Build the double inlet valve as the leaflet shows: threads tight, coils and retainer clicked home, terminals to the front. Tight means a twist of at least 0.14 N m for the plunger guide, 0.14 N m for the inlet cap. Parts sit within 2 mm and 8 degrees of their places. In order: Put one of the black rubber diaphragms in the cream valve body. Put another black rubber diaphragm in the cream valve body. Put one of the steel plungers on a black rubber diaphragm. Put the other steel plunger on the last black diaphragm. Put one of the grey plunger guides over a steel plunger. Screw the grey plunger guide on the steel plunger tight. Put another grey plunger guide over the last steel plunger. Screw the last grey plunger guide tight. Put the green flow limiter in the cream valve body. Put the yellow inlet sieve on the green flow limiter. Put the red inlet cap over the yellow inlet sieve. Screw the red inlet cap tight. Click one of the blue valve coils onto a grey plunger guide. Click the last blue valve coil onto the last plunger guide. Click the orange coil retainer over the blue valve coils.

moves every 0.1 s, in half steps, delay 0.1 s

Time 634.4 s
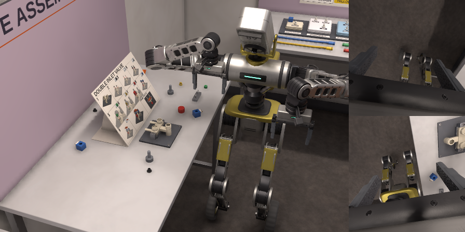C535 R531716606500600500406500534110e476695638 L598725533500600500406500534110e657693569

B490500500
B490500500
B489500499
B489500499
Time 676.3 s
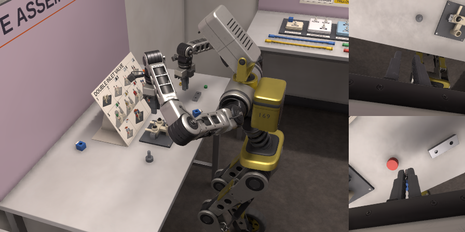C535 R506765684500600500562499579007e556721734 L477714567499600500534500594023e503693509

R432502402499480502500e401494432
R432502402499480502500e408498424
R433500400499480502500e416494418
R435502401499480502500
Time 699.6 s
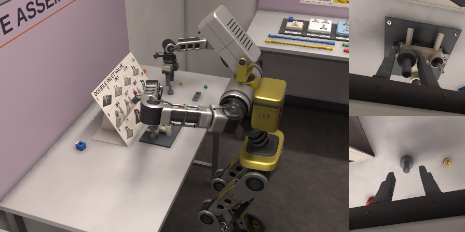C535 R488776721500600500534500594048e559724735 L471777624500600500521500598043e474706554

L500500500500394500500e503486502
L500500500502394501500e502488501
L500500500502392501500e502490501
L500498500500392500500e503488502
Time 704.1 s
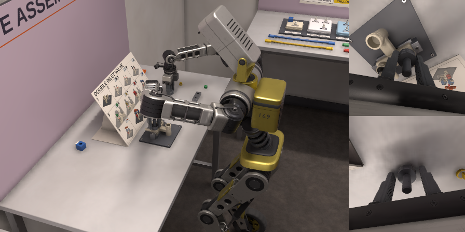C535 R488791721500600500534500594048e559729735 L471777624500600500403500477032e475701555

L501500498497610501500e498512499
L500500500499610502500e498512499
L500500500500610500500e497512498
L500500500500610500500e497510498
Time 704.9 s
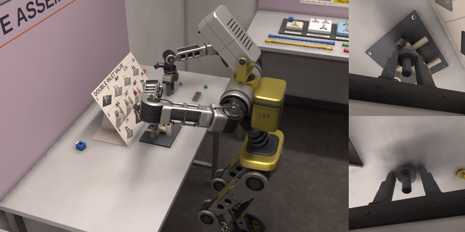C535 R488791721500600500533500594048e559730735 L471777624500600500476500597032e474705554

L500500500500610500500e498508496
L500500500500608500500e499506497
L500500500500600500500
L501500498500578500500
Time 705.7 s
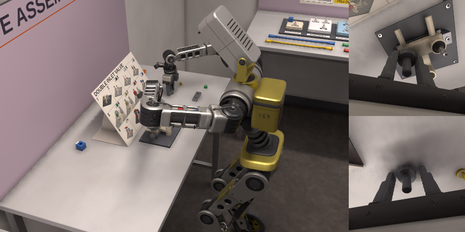C535 R488791721500600500533500594048e559730735 L471777624499600500583501556033e474708553

L500500500498510499500
L500500500498522499500
L500500500500538500500
L500502500500550500500
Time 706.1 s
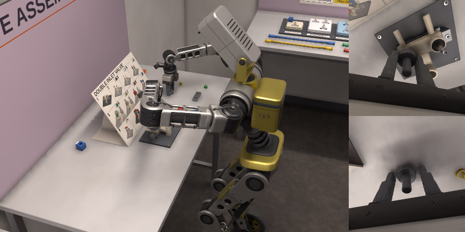C535 R488791721500600500534500594048e559730735 L471777624500600500586500550033e474709553

L501500498500546500500
L498500499500532500500
L498500499500518500500
hold
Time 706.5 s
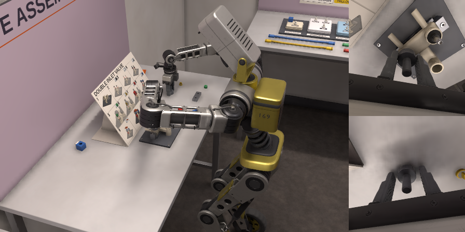C535 R488791721500600500534500594048e559730735 L471777624500600500597500524033e474710553

hold
R500500500500500500460 L498500499500502500514
R500500500500500500460 L498500499500502500511
R500500500500500500460
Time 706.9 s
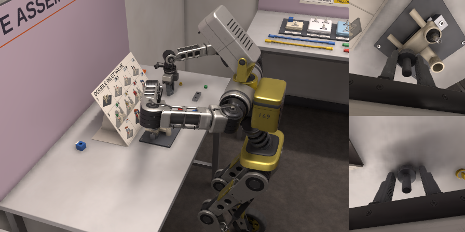C535 R488791721500600500534500594048e559730735 L471777624500600500598500521045e474710553

hold
hold
hold
R500500500500500500490
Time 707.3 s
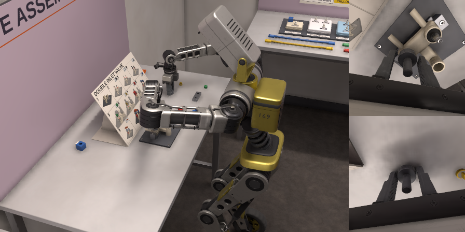C535 R488791721500600500534500594033e559730735 L470777624500600500598500521044e474710553

R500500500500500500490
R500500500500500500490
hold
R500498500
R500488496 L503490499
R498472487500496500500 L502476497e504480498
R495444469500488500500 L501452487500494500500
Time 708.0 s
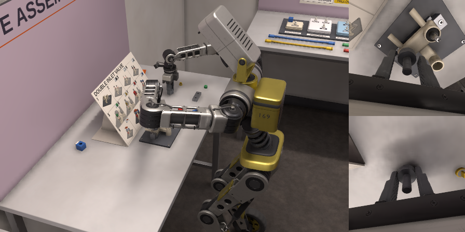C535 R488788720500600500532500595033e559729735 L471775624500600500598500521044e474708552

R490422446500480500500 L503432472500484500500
R486410417501470498500 L504416449500472500500
R484410398501462498500 L508408428500464500500
R483424383500458500500 L509406406500454500500
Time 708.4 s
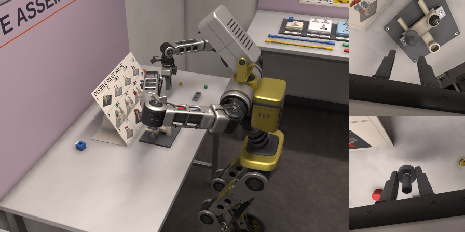C535 R486772706500600500515500599033e554724733 L471760615500600500594500535044e477702545

R481444375500456500500 L510408392498444499500e549470401
R480470372500454500500 L512408386498440499500e558478402
R482490373498454499500 L514408383498440499500e562490407
R482500373498454499500 L512408386498442499500
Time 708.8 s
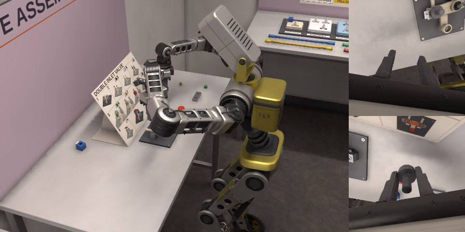C535 R482762679500600501481499598033e540719724 L474740592499600500571500570044e487696525

R479500374500456500500 L510408397498446499500
R479502378500458500500 L508414416498456499500
R481502387499460502500 L505424436498466499500e533486475
R485504407499466502500 L505446461498478499500e528476488
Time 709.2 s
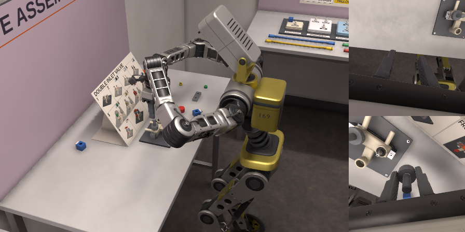C535 R477762648500600501447499585033e522718704 L476719570500600500539500592044e500695510

R490510431498474499500 L501466482498490499500e519476495
R493524461498484499500 L499484495500496500500e510484499
R495538481499492502500
R498534492
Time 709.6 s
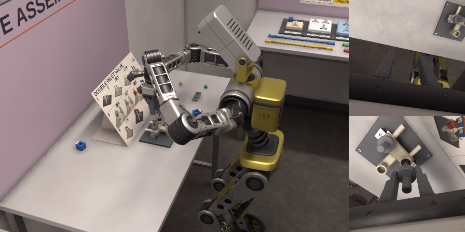C535 R476766639500600500436500577033e518719696 L477714568500600500534500594044e503692509

R501524498500500500500
R499512502
hold
hold
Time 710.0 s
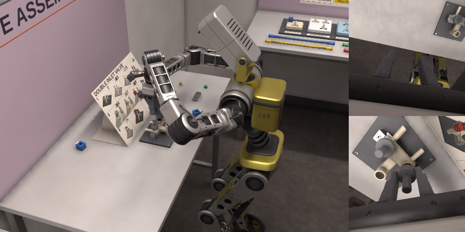C535 R475770638500600500436500577033e518722696 L477714568500600500534500594044e503692509

hold
R502504501
R503510502
R502512501
R500512500
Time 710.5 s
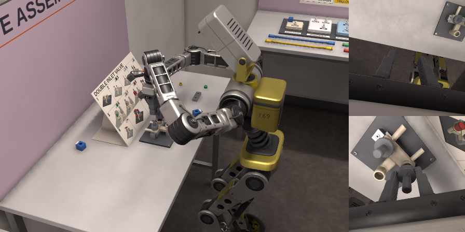C535 R476772638500600500436500577033e518723696 L477714568500600500534500594044e503692509

R500514500500506500500
R500516500500514500500
R500512500500524500500
R500508500499536502500
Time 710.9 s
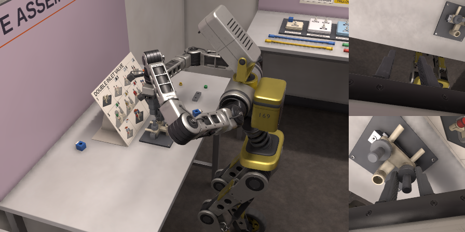C535 R476775638500600500444500583033e518724696 L477714568500600500534500594044e503692509

R500504500499550502500
R500504500500560500500
R500502500500564500500
R500504500500562500500
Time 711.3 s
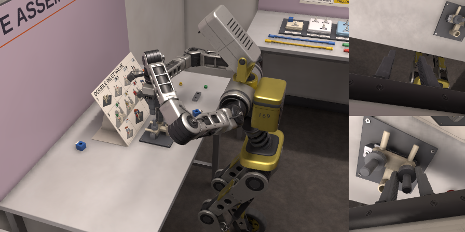C535 R476776638500600500477500597033e518725697 L477714568500600500534500594044e503692509

R500504500500552500500
R500502500500540500500
R500502500500522500500
R500504500
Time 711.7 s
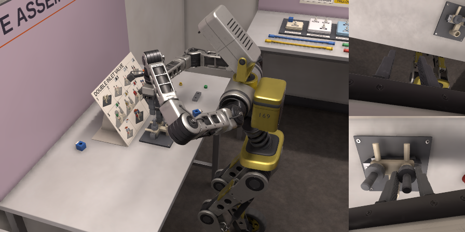C535 R476776638500600500514500599033e518726696 L477714568500600500534500594044e503692509

hold
hold
R502502501500516500500
R502502501500536500500
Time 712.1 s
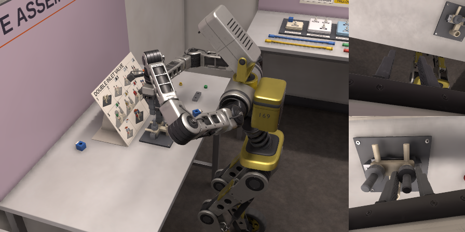C535 R476777638500600500515500599033e518726696 L477714568500600500534500594044e503692509

R502502501500564500500
R502502501500590500500
R502502501500606500500
R502502501500610500500
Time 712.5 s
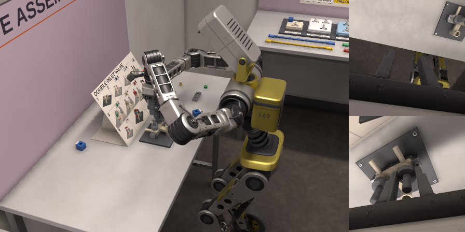C535 R476777638500600500565500576033e518726696 L477714568500600500534500594044e503692509

R502502501500612500500
R502502501500612500500
R502502501500612500500
R502502501500612500500
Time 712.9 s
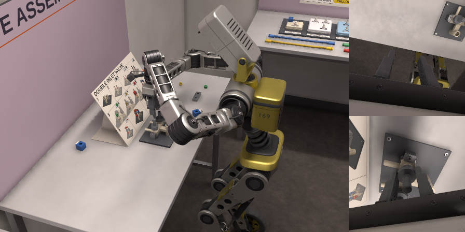C535 R476777638500600500600500503033e518727696 L477714568500600500534500594044e503692509

R502502501500614500500
R502502501500614500500
R502502501500612500500
R502502501500612500500
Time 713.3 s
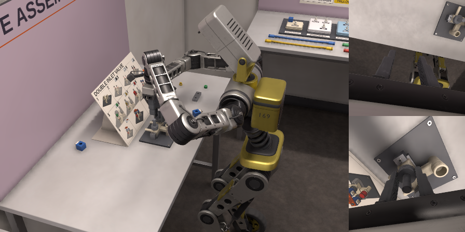C535 R476777638500600500568500427033e518728696 L477714568500600500534500594044e503692509

R502502501500612500500
R502502501502612501500
R502502501502612501500
R502502501500612500500
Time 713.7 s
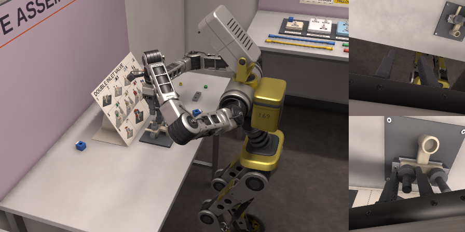C535 R476777638500600500480500402033e518730696 L477714568500600500534500594044e503692509

R502502501500612500500
R502502501500612500500
R502502501500612500500
R502502501500612500500
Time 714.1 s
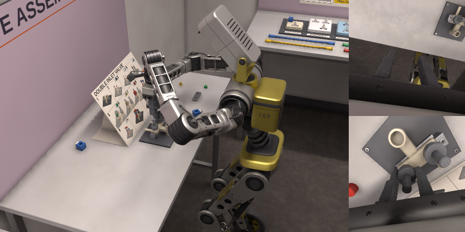C535 R476777638500600500413500450033e518732696 L477714568500600500534500594044e503692509

R502502501500608500500
R502502501500600500500
R502502501500576500500
R502502501500550500500
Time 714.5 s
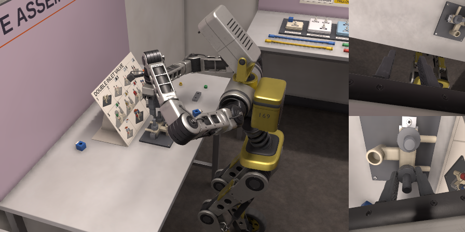C535 R476777638500600500401500515033e519733695 L477714568500600500534500594044e503692509

R502502501500526500500
hold
hold
R502502501500498500514
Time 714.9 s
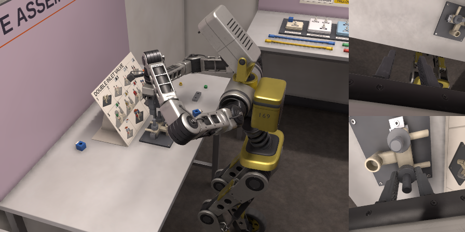C535 R476777638500600500405500531033e519734695 L477714568500600500534500594044e503692509

R502502501500498500510
hold
hold
R500500500500498500500
